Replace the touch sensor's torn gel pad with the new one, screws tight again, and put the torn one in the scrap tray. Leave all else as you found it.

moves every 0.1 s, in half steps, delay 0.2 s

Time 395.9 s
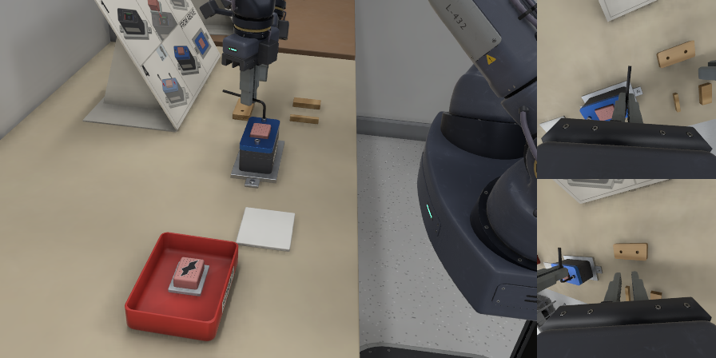C533 R502614517494591458511542590018e567513528 L496610480499600501556499583004e540520421

hold
L504500502502510499500
L508498505502522499500
L508498505502528499500
L508498505503526501500
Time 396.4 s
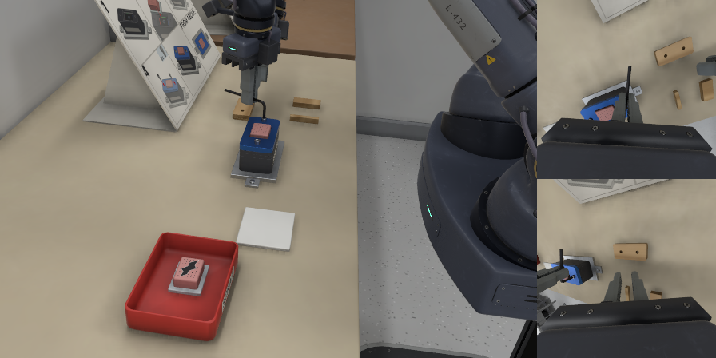C533 R502614517494591458511542590018e567513528 L497610481499600502560499580004e540520421

L505498501501516502500
L503498501500506500500
hold
hold
L505498501503512501500
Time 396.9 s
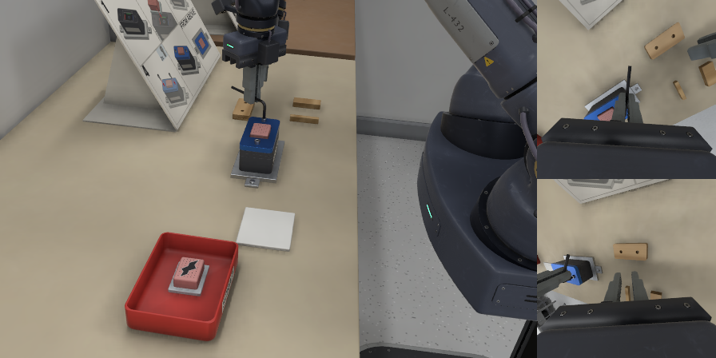C533 R502614517494591458511542590018e567513528 L498610482499600502573499568004e540521421

L506498503503522501500
L509498504500528500500
L510498506500526500500
L506498503503516501500
L504498502503506501500
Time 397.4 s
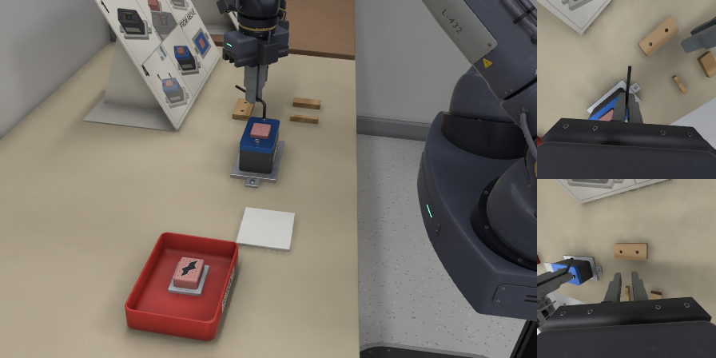C533 R502614517494591458511542590018e567513528 L499610482500600502582499558004e539521421

hold
hold
L505498501502510499500
L506498503502522499500
L509498504503528501500
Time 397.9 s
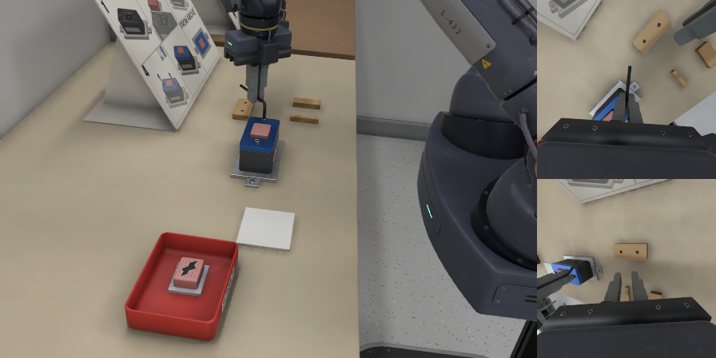C533 R502614517494591458511542590018e567513528 L499610483500600502586499551004e539521421

L508498502503526501500
L506498503503516501500
L503498501
hold
hold
